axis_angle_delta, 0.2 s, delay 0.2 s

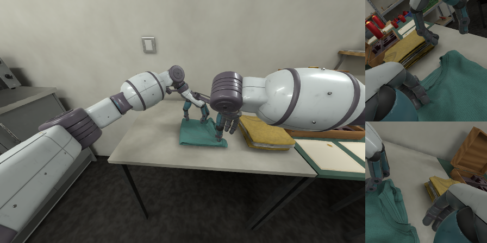R 679 -155 97, 0 0 -100, 75 -66 0, 60, tips 21 18 153, 30 98 154, 6 98 154. L 840 -33 60, 1 -1 -100, 17 99 -1, 60, tips 21 -18 153, 30 -98 155, 6 -98 155. Base. Head 3 35. Camera 266 5 442, 82 4 -57, 5 -100 0

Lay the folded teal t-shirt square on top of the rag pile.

right position: 0.3 0.2 -0.2; rotation: -0.03 0.03 -1.00 5.8; gripper: 6.0; thumb: 0.0 0.0 0.0; index: 0.0 0.0 0.0; middle: 0.0 0.0 0.0
left position: 0.0 -2.1 -0.7; gripper: 6.0; thumb: 0.0 0.0 0.0; index: 0.0 0.0 0.0; middle: 0.0 0.0 0.0
base: 0.0 0.0 0.0
